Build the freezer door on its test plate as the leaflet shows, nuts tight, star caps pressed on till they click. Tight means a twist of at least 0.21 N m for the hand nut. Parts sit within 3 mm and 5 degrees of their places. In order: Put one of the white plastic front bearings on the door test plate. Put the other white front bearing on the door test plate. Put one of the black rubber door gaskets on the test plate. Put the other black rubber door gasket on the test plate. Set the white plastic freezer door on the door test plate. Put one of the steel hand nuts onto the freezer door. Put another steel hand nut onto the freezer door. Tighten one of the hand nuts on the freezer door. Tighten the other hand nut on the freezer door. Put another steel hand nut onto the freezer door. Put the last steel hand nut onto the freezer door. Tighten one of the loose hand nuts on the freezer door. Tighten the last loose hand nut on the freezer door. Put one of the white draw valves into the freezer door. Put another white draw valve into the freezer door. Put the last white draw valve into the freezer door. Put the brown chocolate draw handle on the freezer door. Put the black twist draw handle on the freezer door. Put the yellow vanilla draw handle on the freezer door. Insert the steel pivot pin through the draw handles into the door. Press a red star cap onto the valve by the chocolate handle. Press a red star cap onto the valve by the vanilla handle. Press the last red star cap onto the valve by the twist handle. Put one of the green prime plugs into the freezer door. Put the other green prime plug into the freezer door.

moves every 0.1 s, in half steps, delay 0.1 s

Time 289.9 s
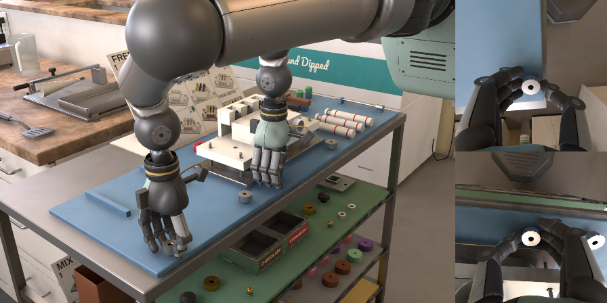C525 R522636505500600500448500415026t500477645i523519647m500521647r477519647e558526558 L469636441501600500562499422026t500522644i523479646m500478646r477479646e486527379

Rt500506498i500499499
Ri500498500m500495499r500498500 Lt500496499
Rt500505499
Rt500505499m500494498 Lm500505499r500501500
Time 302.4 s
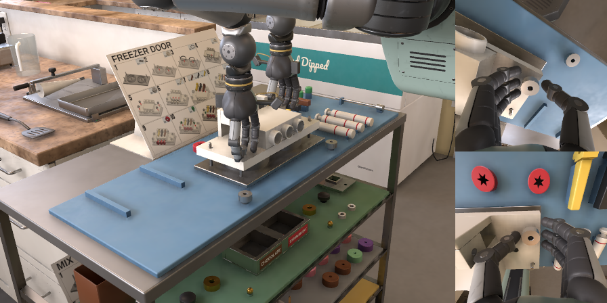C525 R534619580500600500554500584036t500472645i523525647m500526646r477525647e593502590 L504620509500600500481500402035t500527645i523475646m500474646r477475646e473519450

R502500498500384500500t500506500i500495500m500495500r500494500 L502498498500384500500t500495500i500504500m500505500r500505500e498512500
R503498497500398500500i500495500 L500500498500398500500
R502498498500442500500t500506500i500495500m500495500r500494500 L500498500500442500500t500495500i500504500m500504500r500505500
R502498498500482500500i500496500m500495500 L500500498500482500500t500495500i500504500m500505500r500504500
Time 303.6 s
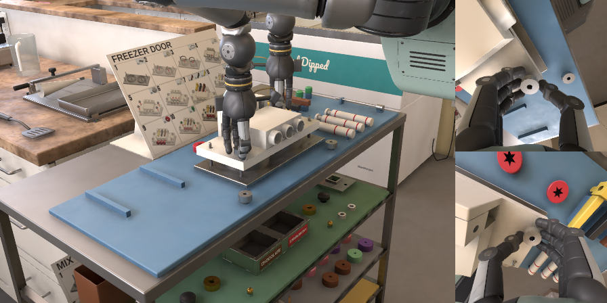C525 R533619579500600500539500592024t500480645i523516646m500522647r477515646e597510594 L503620509500600500498500400024t500520644i523482646m500478647r477483646e473517450

R502498500500620500500 L502498498500620500500e504482509
R502500498500620500500 L502498498500620500500t500495498
R502500498500616500500e500516502 L502498498500618502500i500501499e506480512
R502498498500618500500 L502500498500618502500
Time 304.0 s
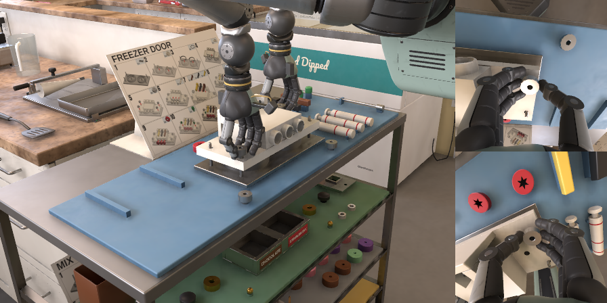C525 R533619580500600500597500526024t500481645i523516646m500522647r477515646e598515596 L503620509500600501420500440024t500520644i523482646m500478647r477484646e474513451

R503498497500618500500 L502498498500618500500t500495499i500501500e506480510
R503500497500618500500 L503498497500618500500
R502500498500618500500e500522502 L503498497500618500500
R502500498500620500500e496504499 L502498498500620500500
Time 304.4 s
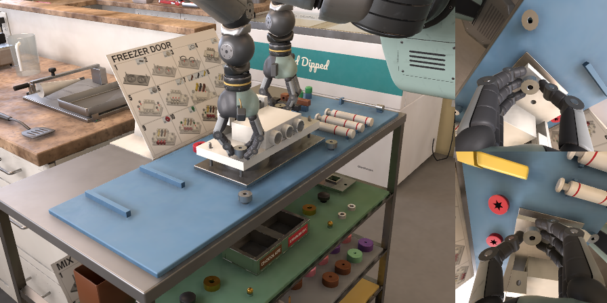C525 R533619580500600500581500441024t500481645i523516646m500522647r477515646e600520597 L503620510500600501403500525024t500520645i523483646m500479647r477485645e475508453

R503498497500618500500 L502500498500618502500
R501498496500618500500e496506499 L503500497500618502500e511478515
R500500498498618500500e493498496 L503498497500620500500
R501498496500618500500t500506498m500493499r500499500e495496497 L503498497500618500500e501504504
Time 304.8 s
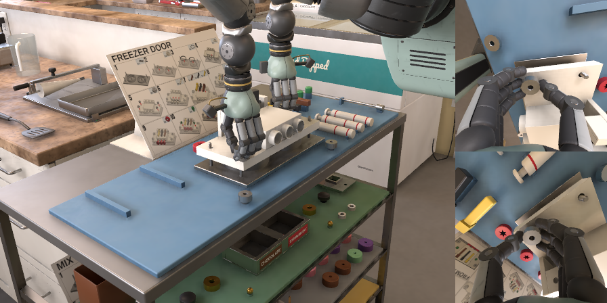C525 R533620580500600500504500400024t500480645i523516646m500522647r477515646e599520597 L503620510500600500459500591024t500520645i523484646m500479647r477485645e478503455

R501498496500618500500e498502500 L503500497500618500500
R500498498500620500500e498500500 L503500495500620500500
R500498498500618502500m500494498 L503498497500618502500m500505499e501500504
R500498498500616502500e495500497 L501500496500616502500t500493498
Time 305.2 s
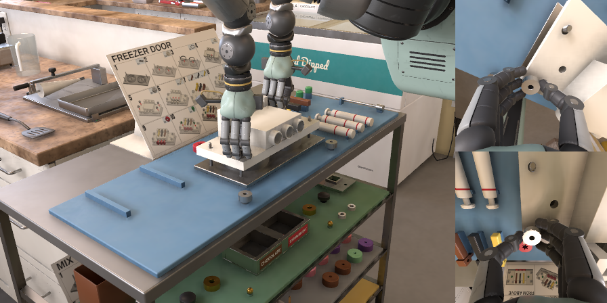C525 R534619580500600500424500435024t500480645i523516646m500521647r477514646e600520597 L503620510500600500547500588024t500521645i523484646m500479647r477485645e478503456

R500498498500618500500 L501500496500616500500e498506500
R500498498500618500500e493496496 L501500494500618500500m500506499r500501500e497512497
R500500498500618500500 L501500496500618500500
R498500498500618500500e500514502 L499498496500618500500
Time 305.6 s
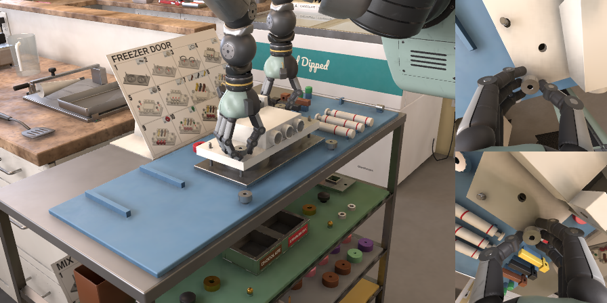C525 R534619580500600500402500518024t500480645i523516646m500521647r477514646e600520597 L504620510500600500598500519024t500520645i523484646m500478647r477485645e478503456

R500500498500604500500t500504499m500496499 L501498496500604502500t500496499m500504499
R500498500500558500500t500501500m500499500 L501500496500558502500t500499500m500501500
R498498500500518500500t500499500i500501500m500501500 L498500498500518500500t500501500m500500499r500499500
Rr500501500 Li500499500m500499500r500498500
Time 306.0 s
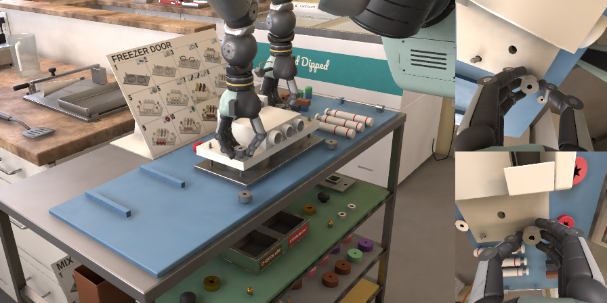C525 R534619580500600500428500570024t500479645i523516646m500521647r477514646e600522597 L504620509499600500592501461025t500520645i523484646m500477647r477485645e479500457

R500500498t500500499i500502500m500502500r500502500 Lt500501500i500498500
Rt500500499i500502500m500502500 Lt500501500m500499500r500498500
Rt500497499i500504500m500504500r500505500 Lt500504500i500495500m500496500r500496500
Rt500495500i500507501m500505500r500509501 Lt500507500i500494501m500496500r500492501
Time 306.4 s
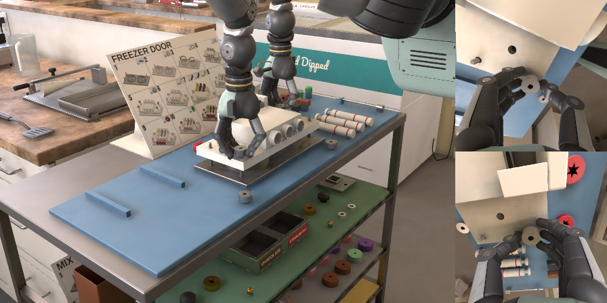C525 R533620580500600500429500571029t500477645i523518646m500523647r477516646e600523597 L503620509500600500592500460028t500522645i523482646m500476647r477483645e479501457

Rt500494500m500503500 L502498498i500494501m500498500
Rt500497500i500505501m500501500r500506501 Lt500503500r500495501
Rt500499500m500499500r500503500 Lr500497500
R502498498 Lm500501499r500498500
